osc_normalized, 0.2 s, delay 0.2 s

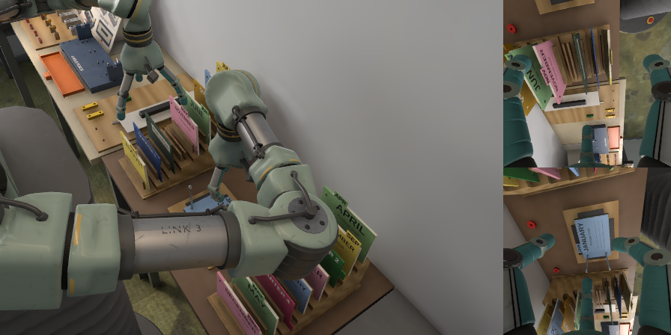R 469 -74 209, 4 1 -100, -75 66 -2, 83, tips 0 -56 147, 39 23 146, -42 24 147. L 426 227 255, 0 0 -100, -94 -33 0, 142, tips 0 85 145, 73 -42 145, -73 -42 145. Base. Camera 136 -542 870, 43 53 -73, 81 -58 5

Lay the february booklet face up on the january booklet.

[0.010, -0.227, 0.055, 0.006, -0.017, -0.125, 0.30, 0.000, 0.051, 0.000, -0.037, -0.021, 0.000, 0.042, -0.021, 0.000, 0.000, -0.002, 0.001, 0.000, 0.000, 0.000, -1.00, 0.000, 0.000, 0.000, 0.000, 0.000, 0.000, 0.000, 0.000, 0.000, 0.000, 0.000, 0.000]
